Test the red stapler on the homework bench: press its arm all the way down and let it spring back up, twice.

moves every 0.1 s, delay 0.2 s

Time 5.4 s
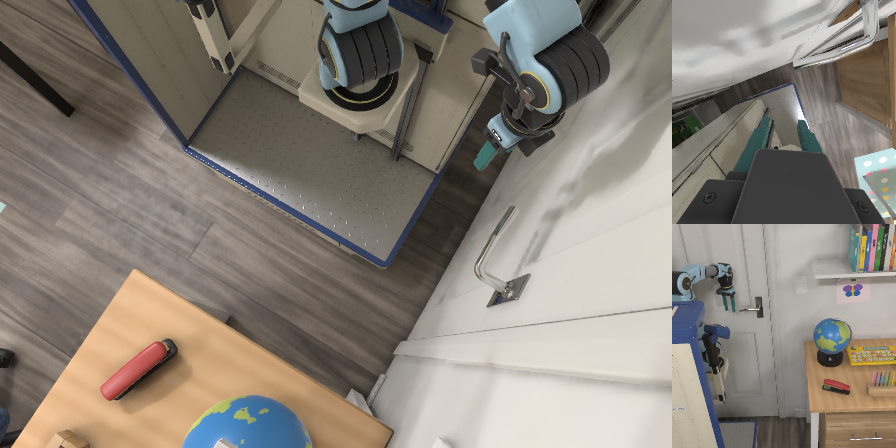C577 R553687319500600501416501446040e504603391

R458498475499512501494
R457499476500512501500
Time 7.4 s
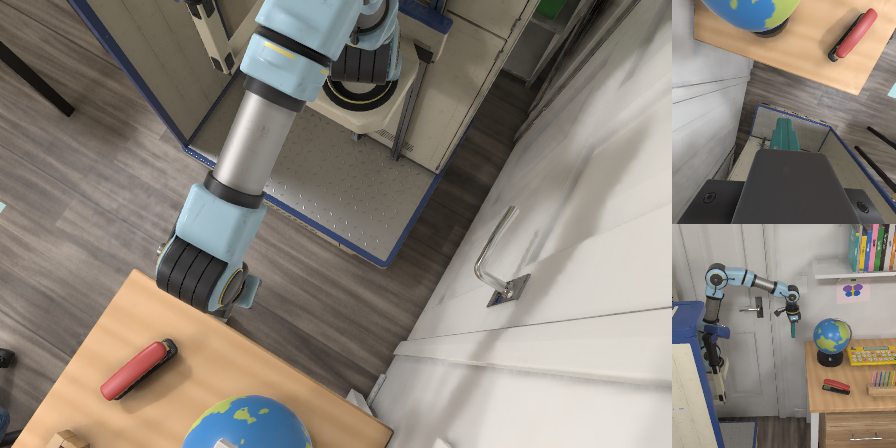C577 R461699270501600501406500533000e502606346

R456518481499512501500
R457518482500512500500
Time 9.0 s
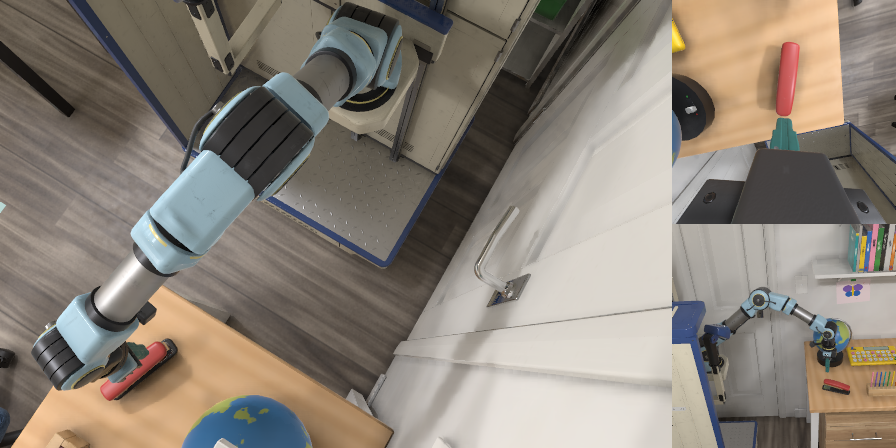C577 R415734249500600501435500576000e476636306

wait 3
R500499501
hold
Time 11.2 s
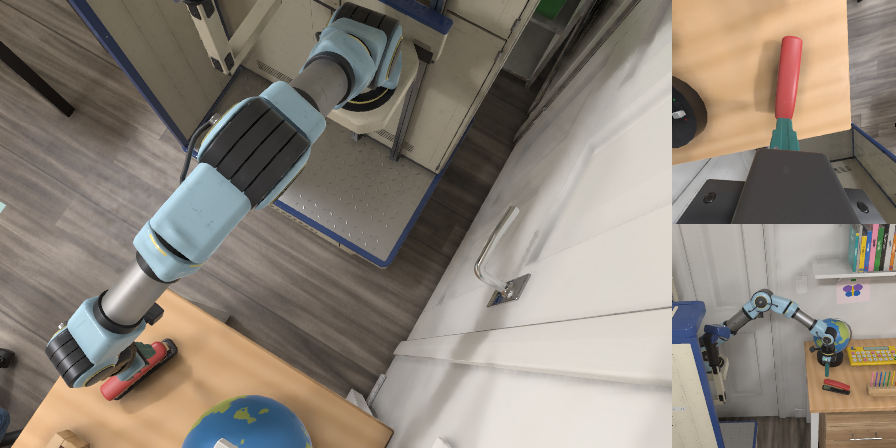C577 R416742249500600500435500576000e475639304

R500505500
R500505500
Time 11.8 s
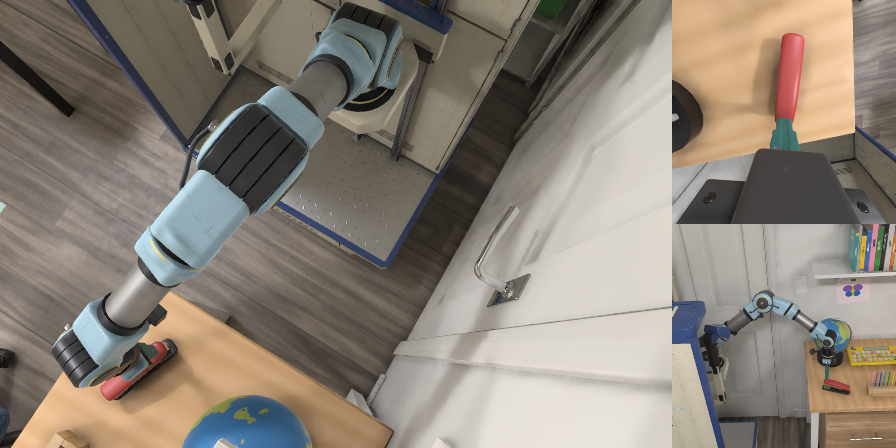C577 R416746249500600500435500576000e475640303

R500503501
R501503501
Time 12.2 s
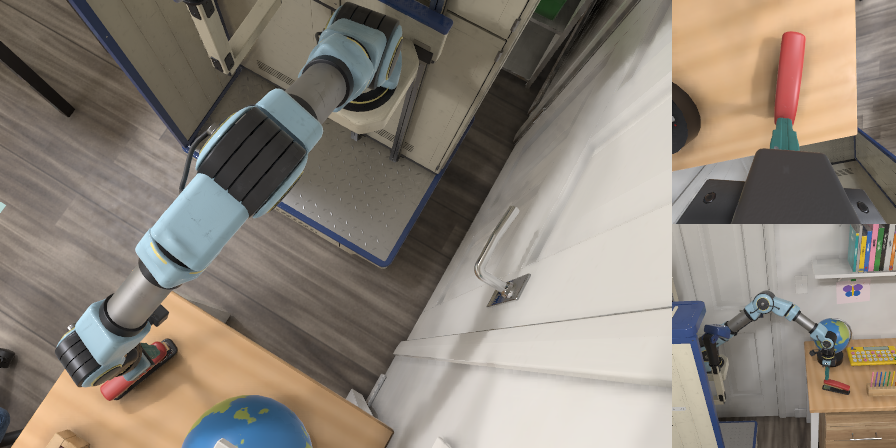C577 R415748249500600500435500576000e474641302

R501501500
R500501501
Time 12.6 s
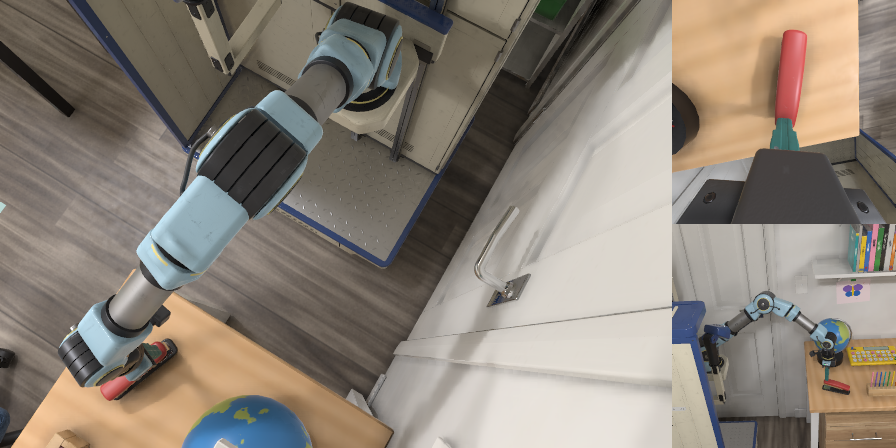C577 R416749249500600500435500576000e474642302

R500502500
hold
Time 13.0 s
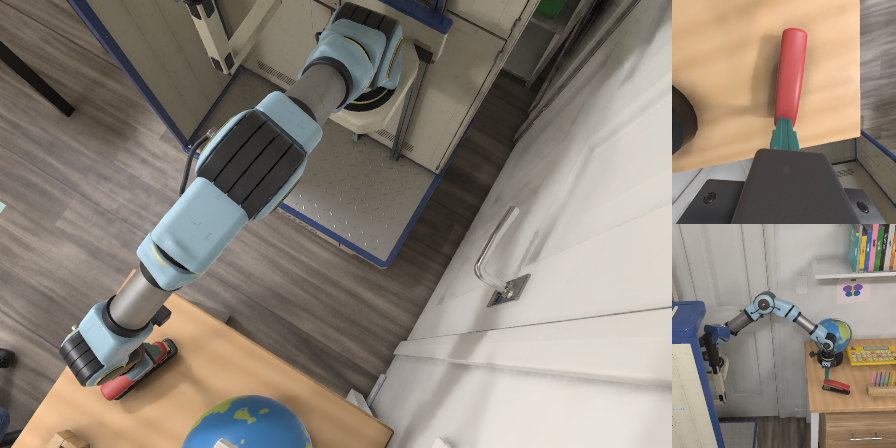C577 R416750249500600501435500576000e474642301

hold
hold
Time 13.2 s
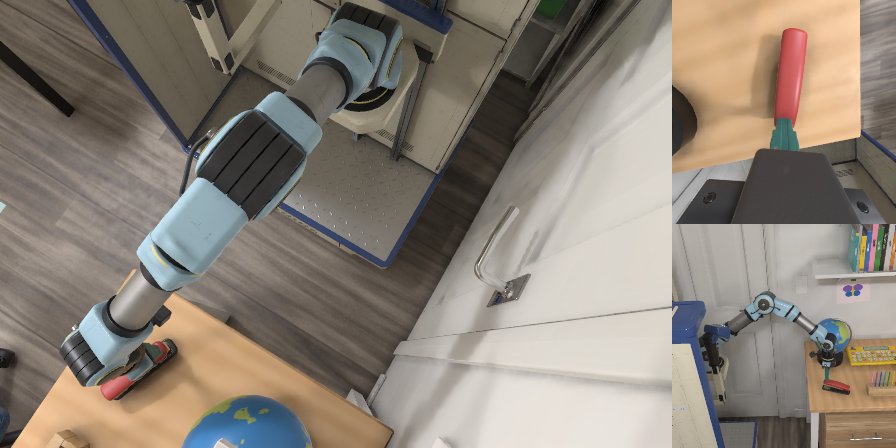C577 R416751249500600501435500576000e474642301

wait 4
R501501500
R501502500
R501503500
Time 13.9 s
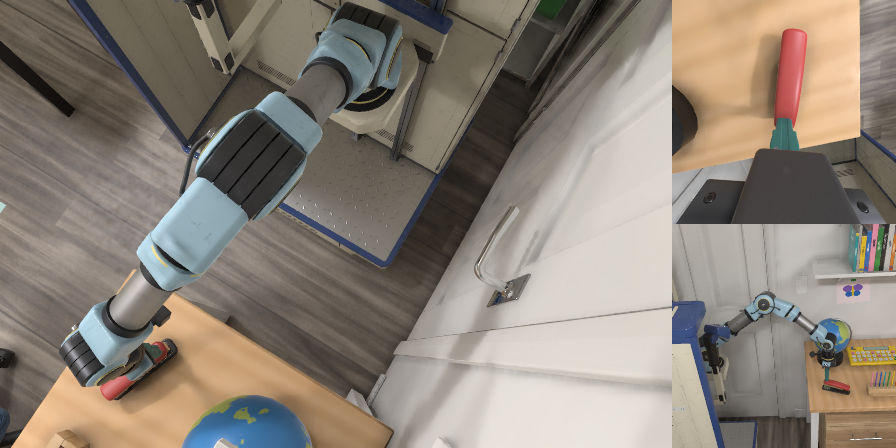C577 R416750249500600501435500576000e474642301

R500502501
R500503500
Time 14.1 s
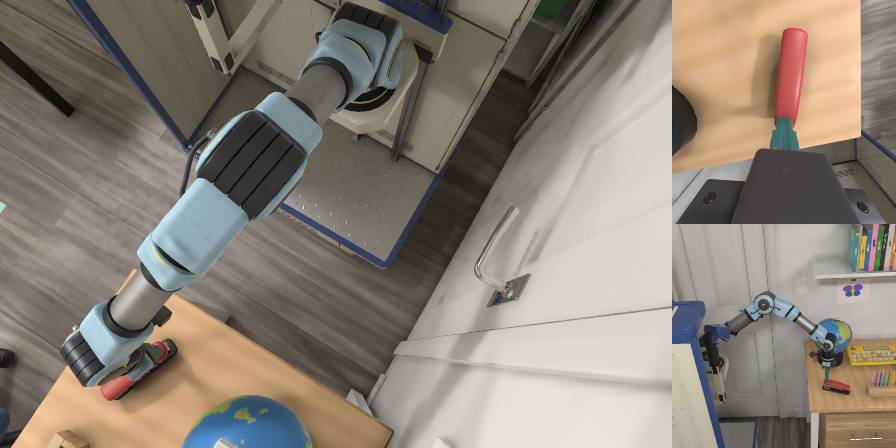C577 R416751249500600501435500576000e474642301

R500503500
R500503500
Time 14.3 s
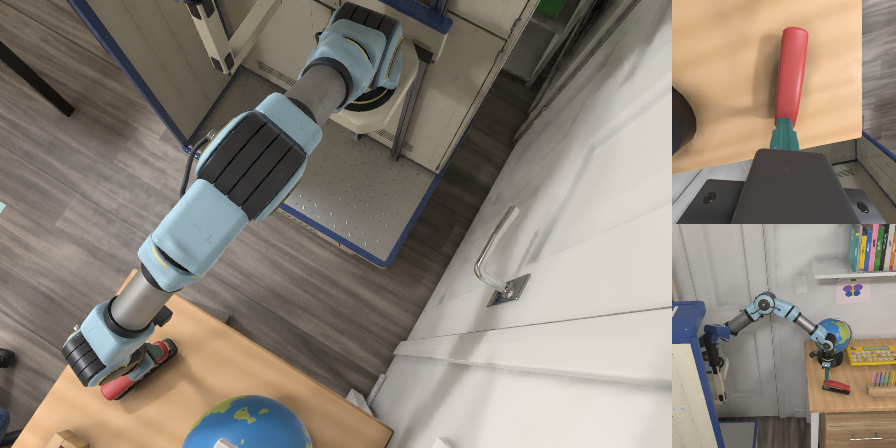C577 R416751249500600501435500576000e474643301

R500503501
R500504501
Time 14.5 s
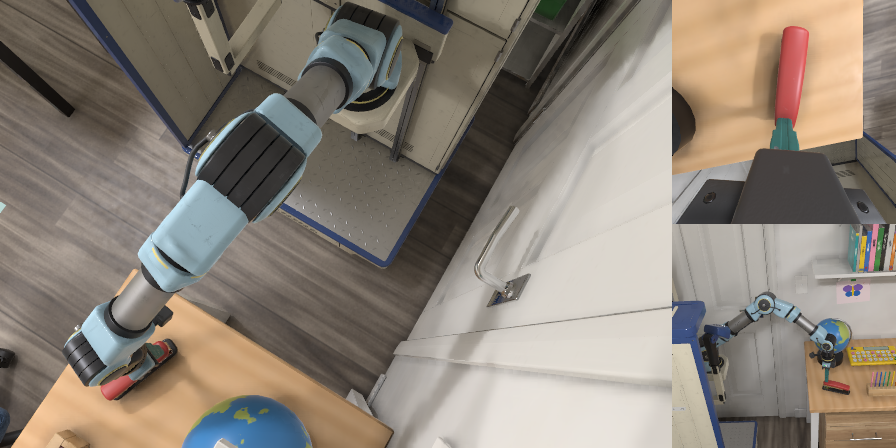C577 R416752249500600501435500576000e474643301

R500504501
R500503501
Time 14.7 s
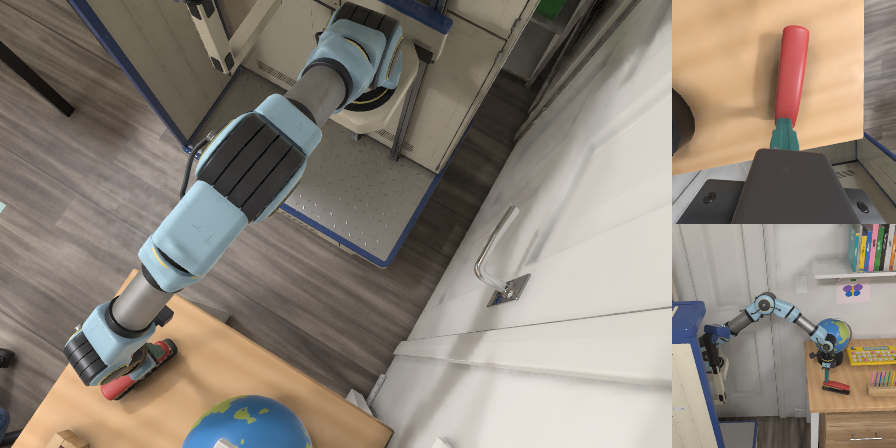C577 R416752249500600500435500576000e474643301

R499503501
R499504501
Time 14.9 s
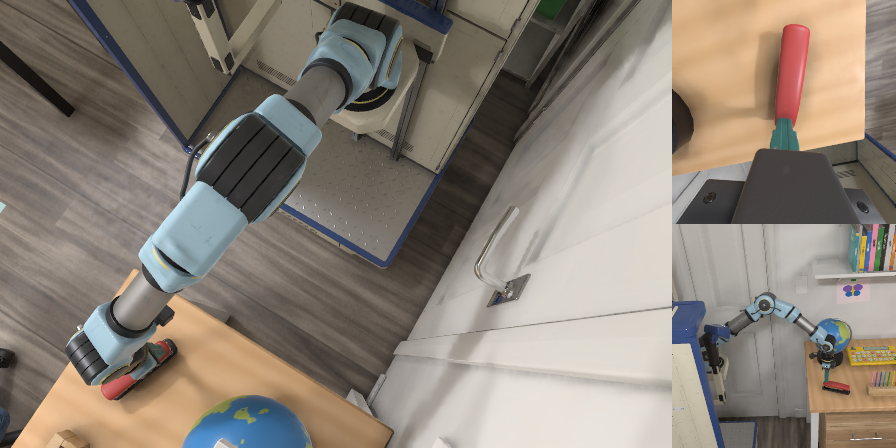C577 R416753249500600500435500576000e474643301

R499504501
R499504501
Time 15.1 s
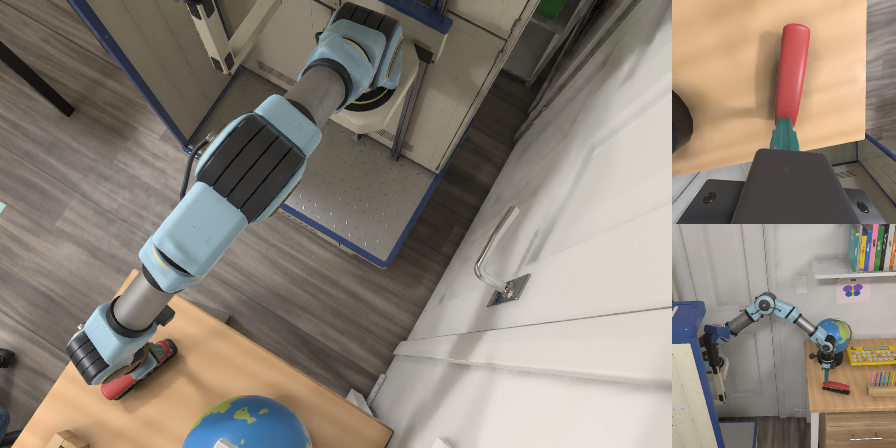C577 R416754249500600500435500576000e474643301

R499505501
R499506501
R499507501
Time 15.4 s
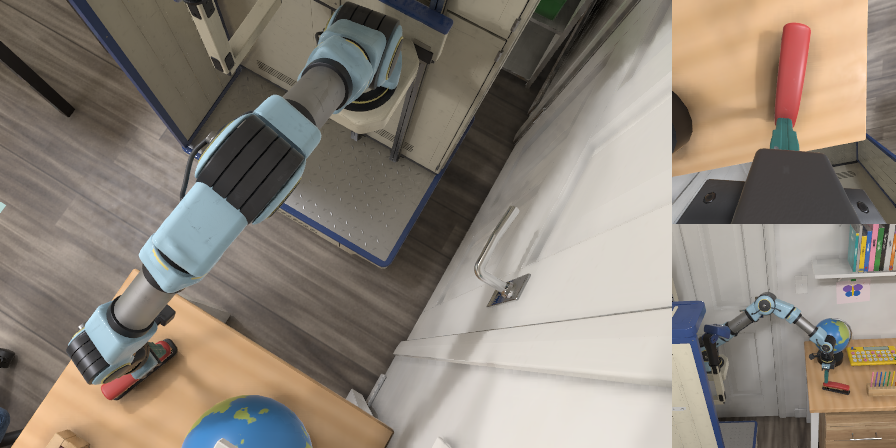C577 R416754249500600500435500576000e473643301

R498508501
R498510501
R498511501
R498512501
R498514501
R498515501
R499500500500500500500
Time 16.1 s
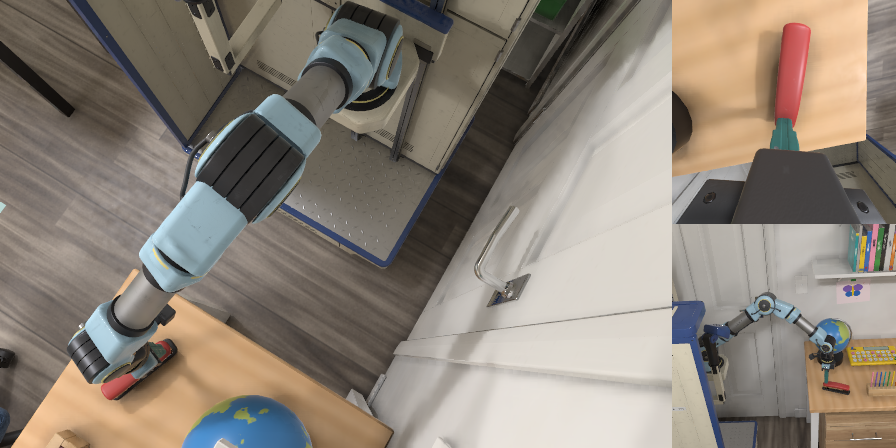C577 R416754249500600500435500576000e473643301

R499500501
hold
hold
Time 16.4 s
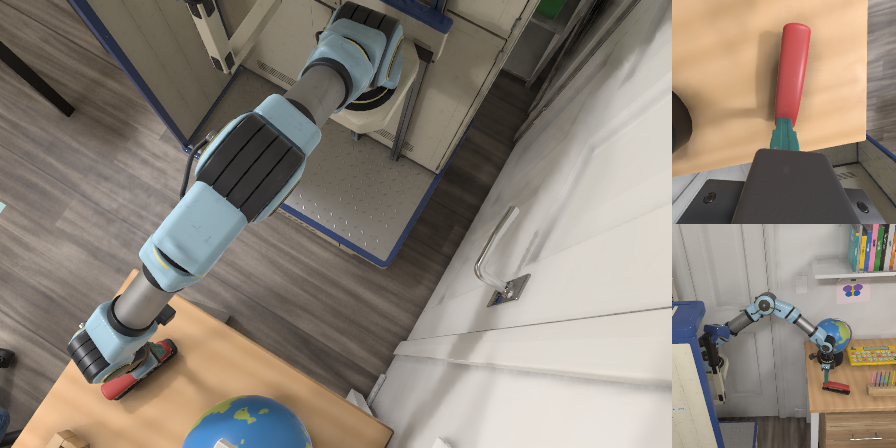C577 R416754249500600500435500576000e473643301

hold
hold
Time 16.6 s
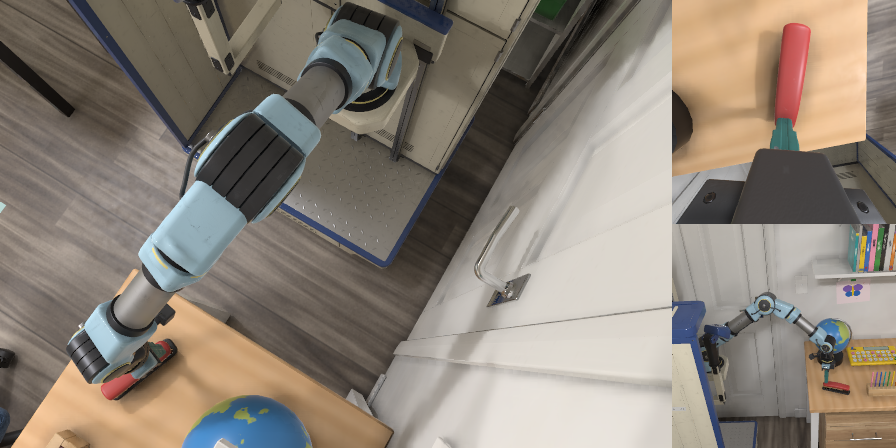C577 R416754249500600500435500576000e473643301

R498502501
hold
R498503502
hold
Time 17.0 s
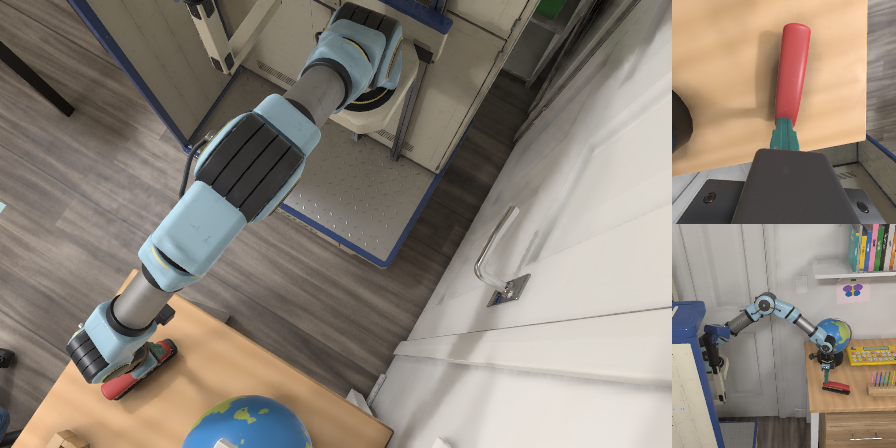C577 R416754249501600500435501576000e473643301

hold
R499504502
R499505501
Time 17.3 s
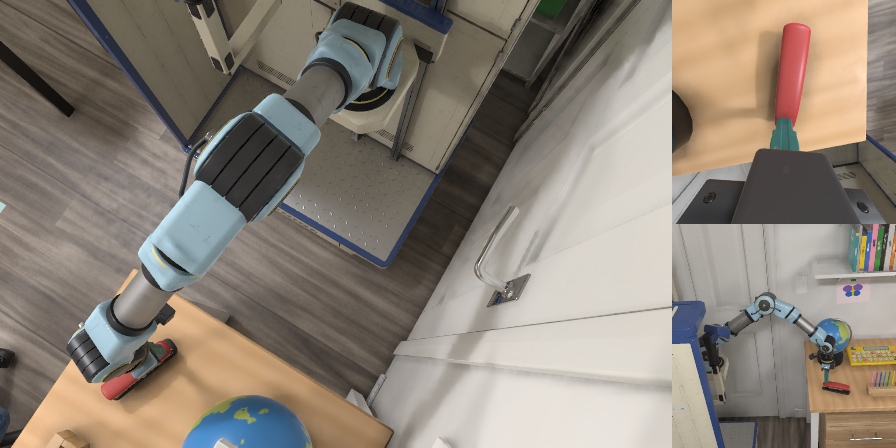C577 R416754249500600499435501576000e473643301

R499506501
R499507502
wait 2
R499508502
R499509502
R499510502
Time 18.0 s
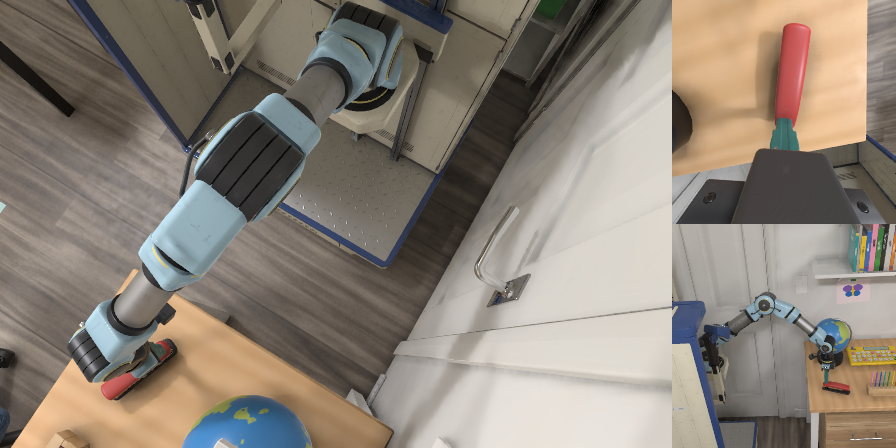C577 R416754249500600499435501576000e473643301

R499511502
hold
hold
R499512501
R499513501
R499514501
hold
R499515501
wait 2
R499512502
R499509502
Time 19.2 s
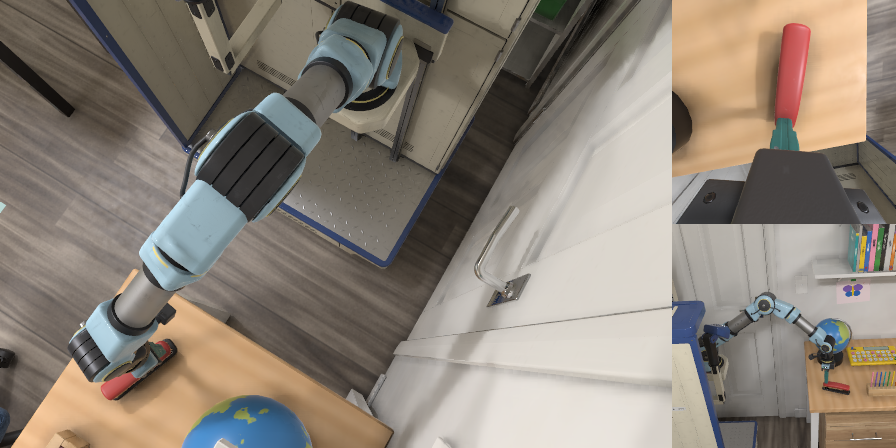C577 R416754249500600499435501576000e473643301

R499504502
R499499502
R499494501
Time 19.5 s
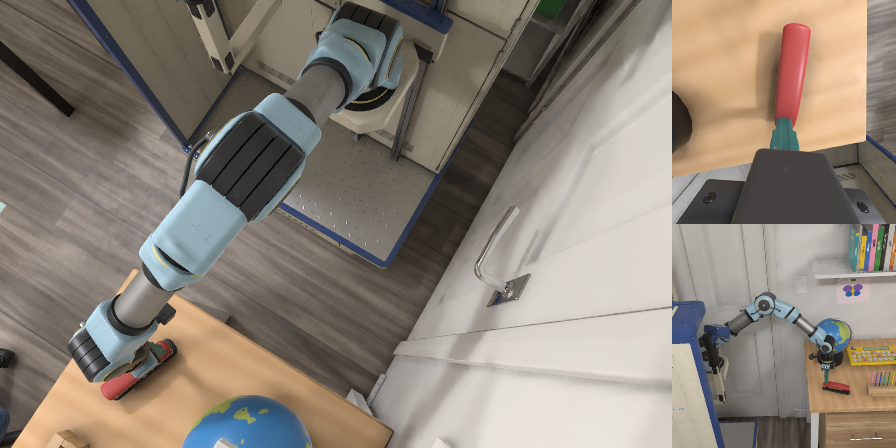C577 R416754249500600499435501576000e473643301

R498490501
R498489500
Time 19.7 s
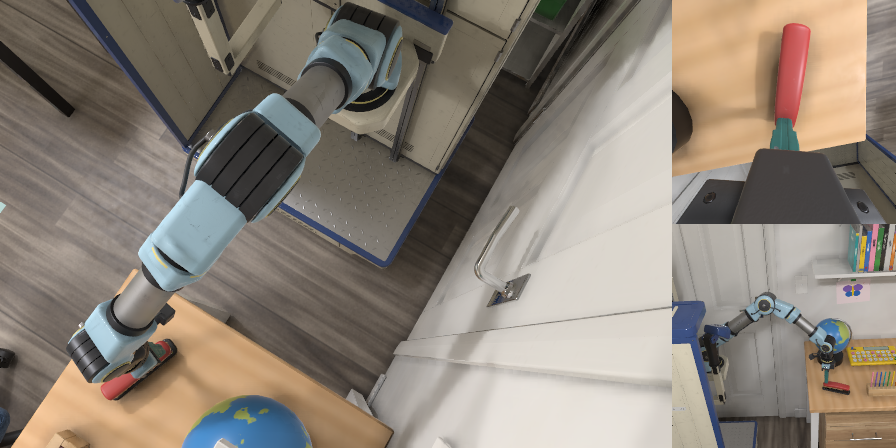C577 R416753249500600500435501576000e473643301

R499489501
R500491501
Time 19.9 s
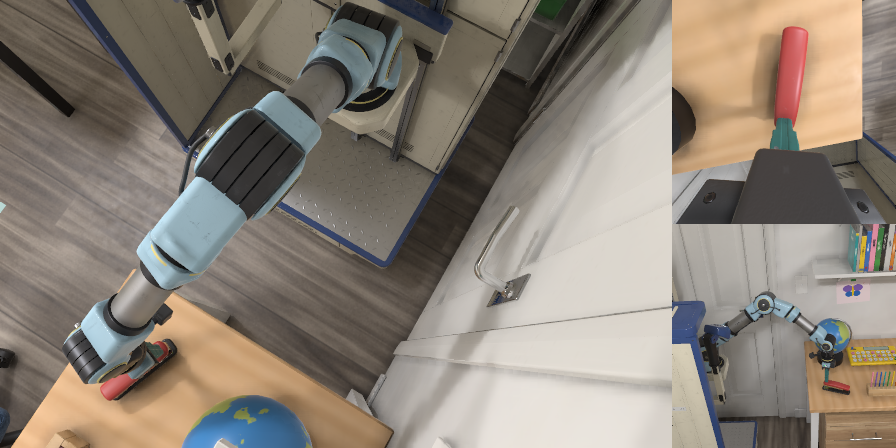C577 R416751249500600500435500576000e474642302

R500493501
hold
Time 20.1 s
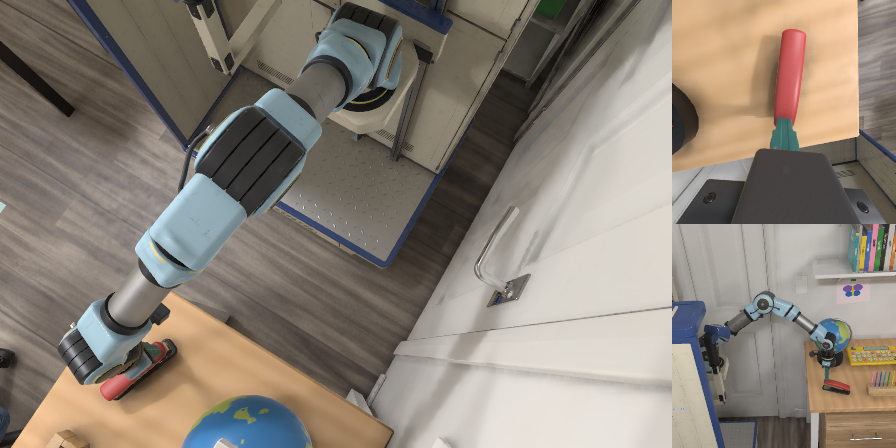C577 R416749249500600500435500576000e474641302

hold
hold
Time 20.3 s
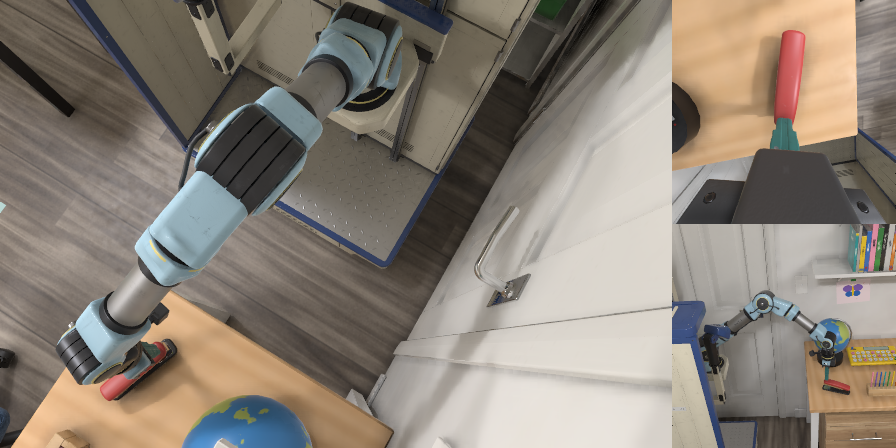C577 R415748249500600500435500576000e474641303

R500502500
R499504500
R499505500
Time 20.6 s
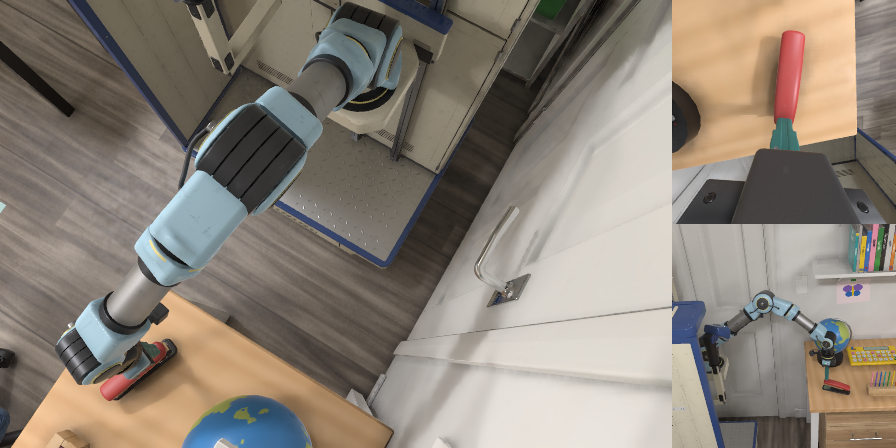C577 R416748249500600500435500576000e474641303

R500505500
R501505500
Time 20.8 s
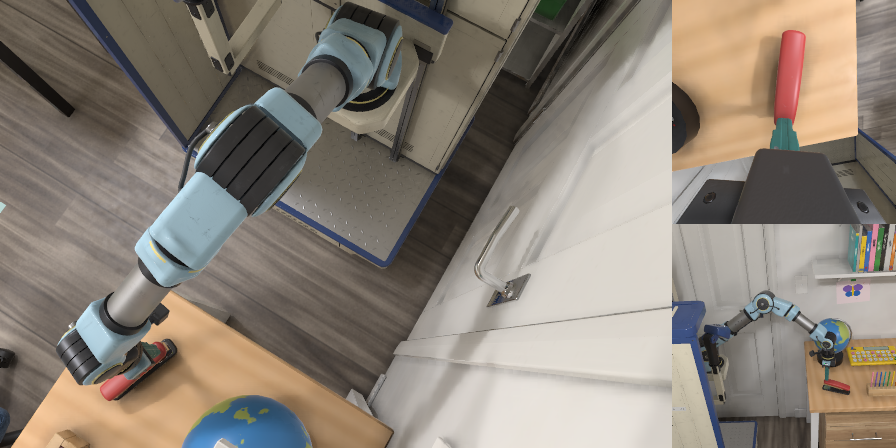C577 R415749249500600500435500576000e474641302

R501505501
R501505501
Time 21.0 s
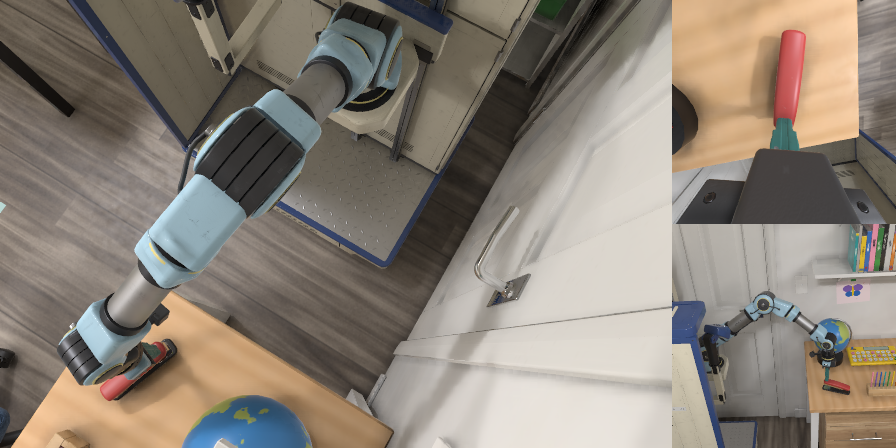C577 R415750249500600500435500576000e474642302

R501506501
R501506500
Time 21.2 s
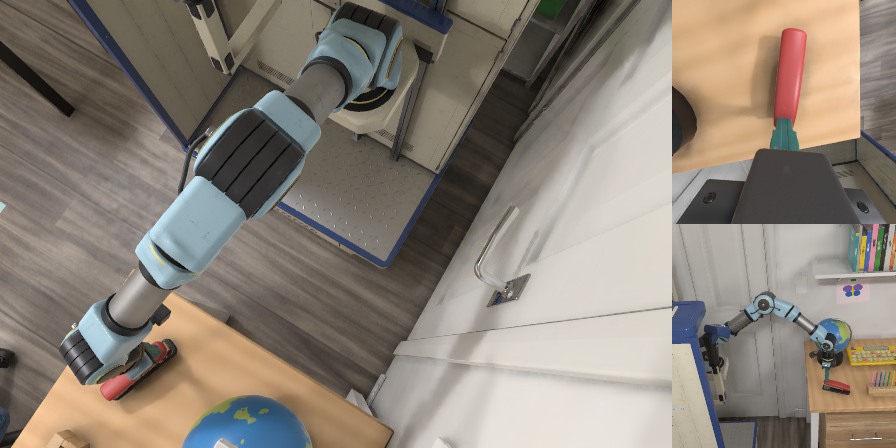C577 R415751249500600500435500576000e473642302

R500505500
R500505500
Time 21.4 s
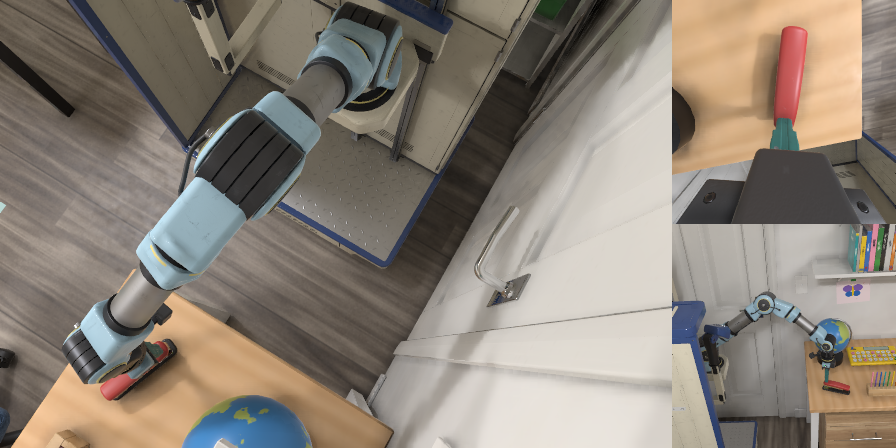C577 R416752249500600500435500576000e473642301

R500505500
R500505500
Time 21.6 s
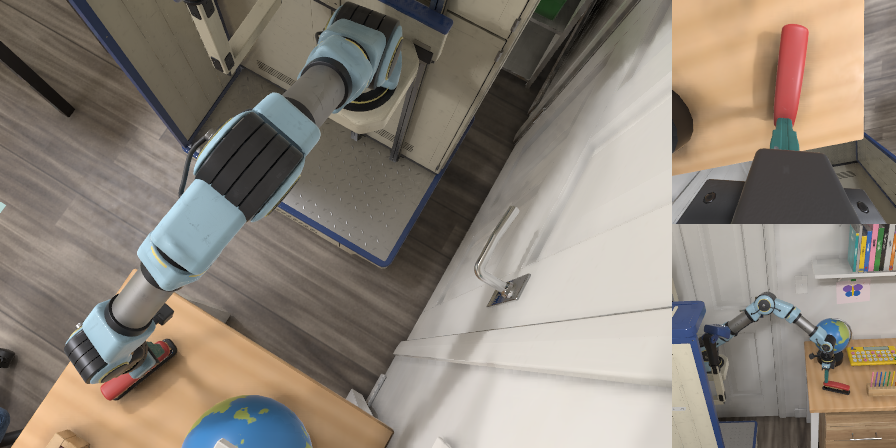C577 R416753250500600500435500576000e473643301

R500505500
R500507500
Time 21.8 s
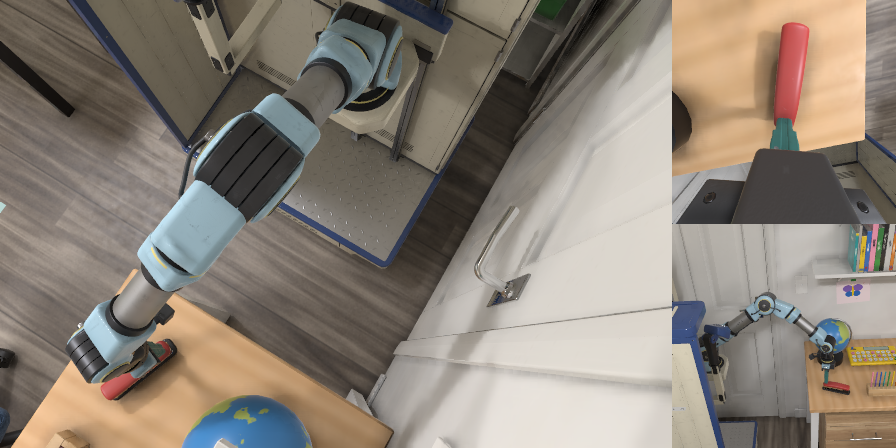C577 R416754250500600500435500576000e473643301

R501508500
R501510500
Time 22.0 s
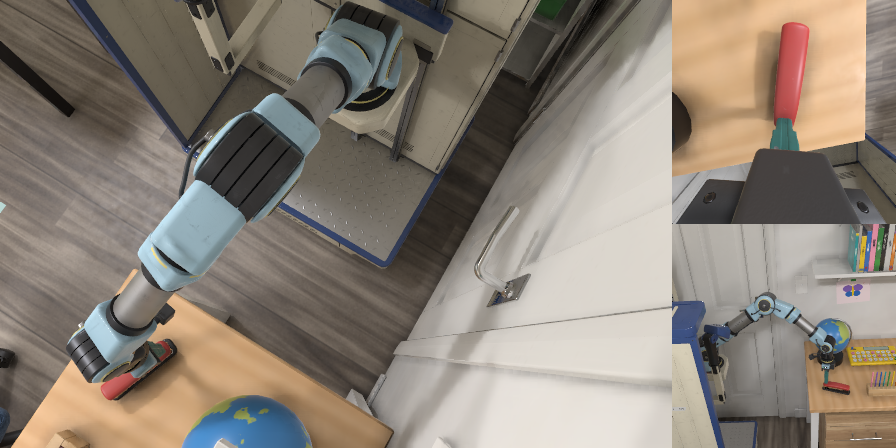C577 R416754250500600500435500576000e473643301

R501511500
hold
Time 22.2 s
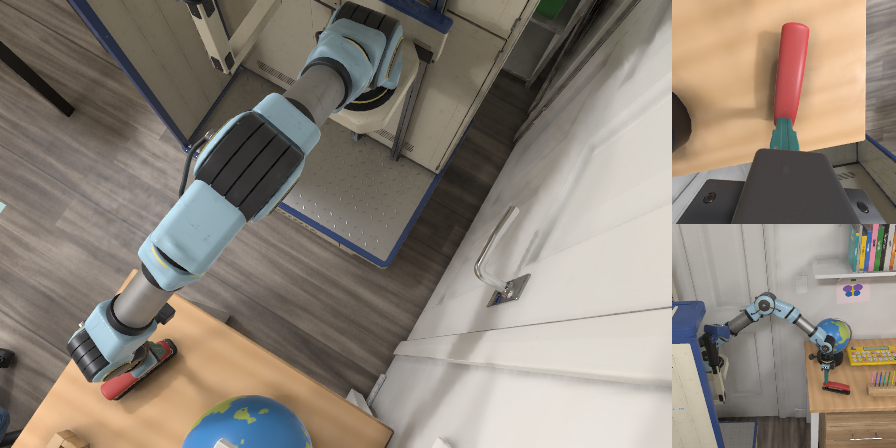C577 R416754250500600500435500576000e473643301

hold
R501508500
R501505500
R500501499
R500496499
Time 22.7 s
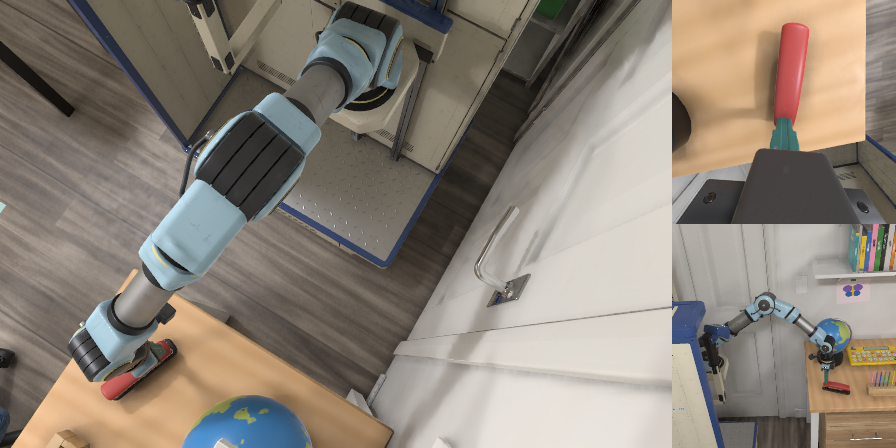C577 R416754250500600499435500576000e473643301

R499491498
R499487498
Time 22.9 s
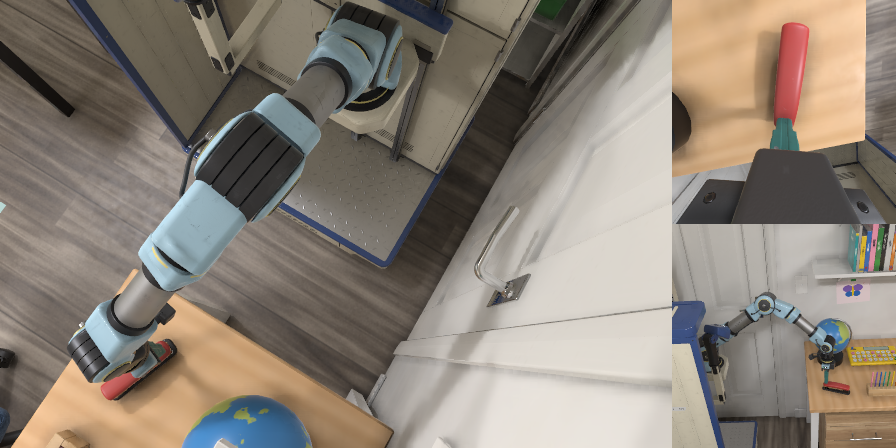C577 R416754250500600500435500576000e473643301

R499483498
R501479499
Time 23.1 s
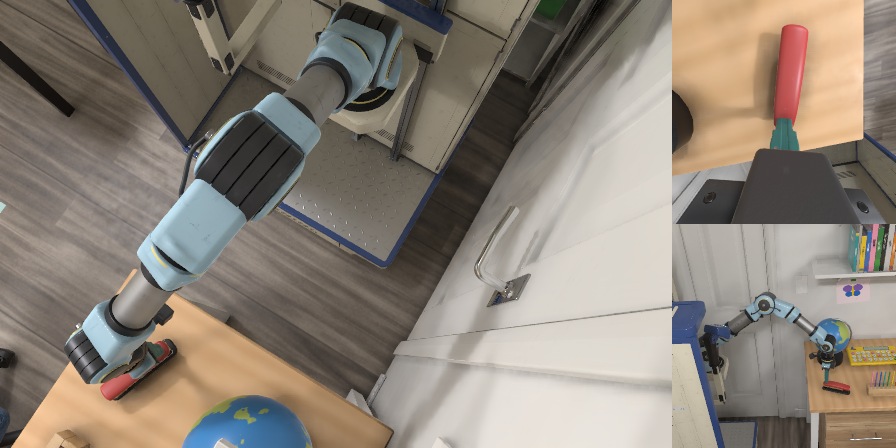C577 R416752249500600500435500576000e473643301

R501475500
R502470501500500500520
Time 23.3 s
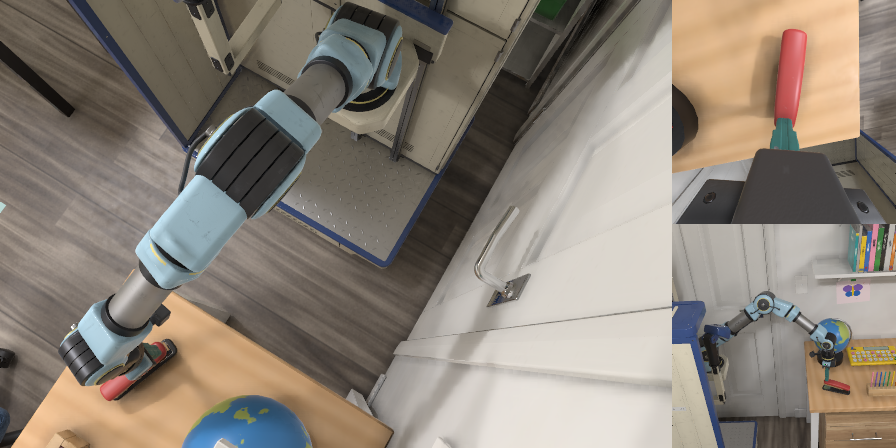C577 R416749249500600500435500576000e474641302

R504466503
R506464505500500500538
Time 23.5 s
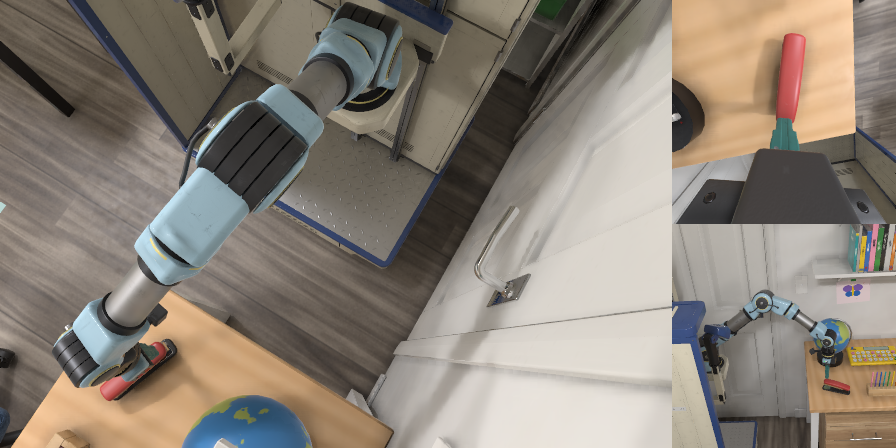C577 R416744249500600500435500576000e475639304

R508465508
R510468509500500500536
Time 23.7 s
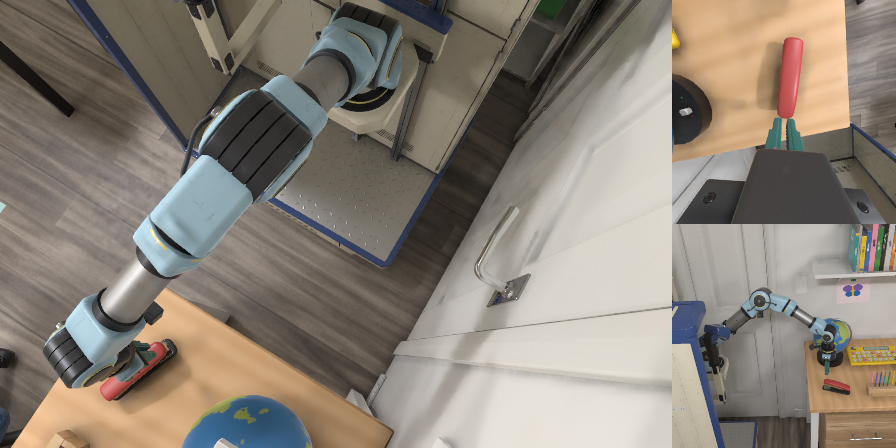C577 R417737249500600500435500576011e476636306

R512472510
R513476511501500500534
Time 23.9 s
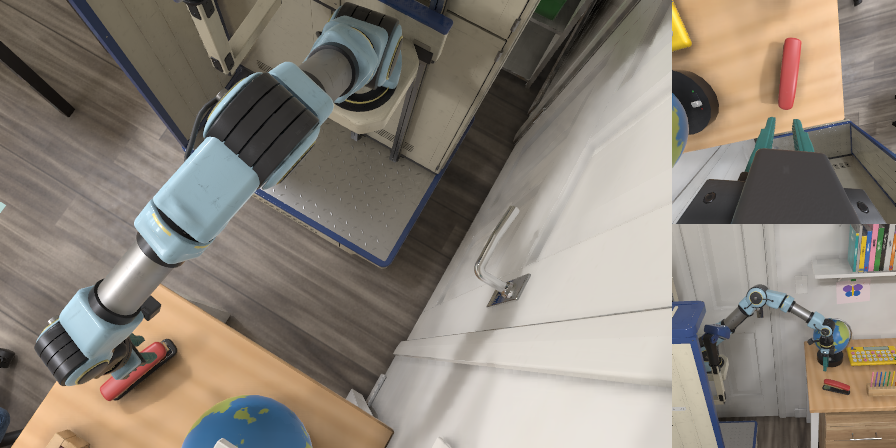C577 R418729251500600500435500576029e479632309

R511481510
R509485509500500499524
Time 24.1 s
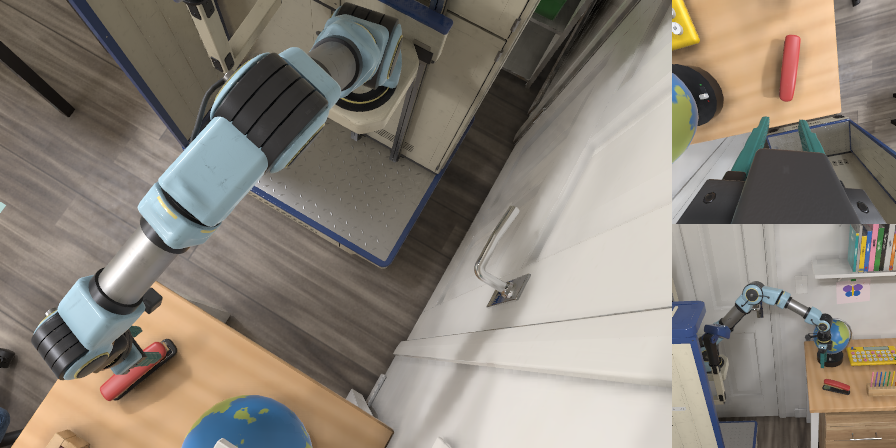C577 R421723253500600499435500576047e481628312

R507489507
R505492506
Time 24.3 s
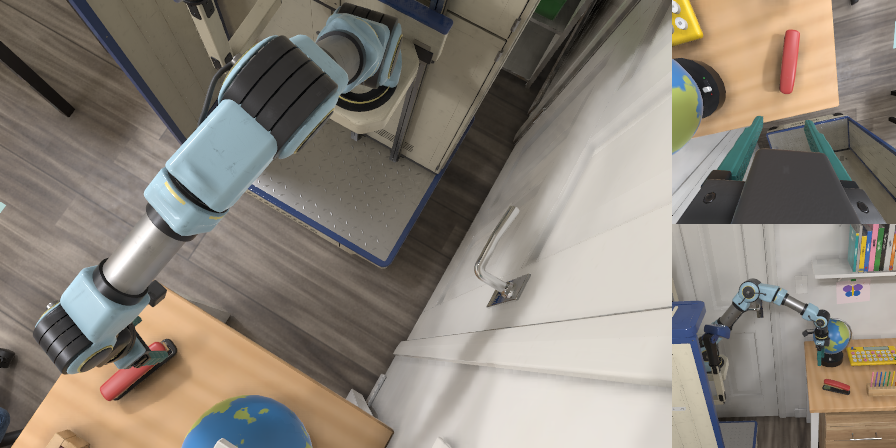C577 R423719255500600500435500576065e484625315

hold
hold
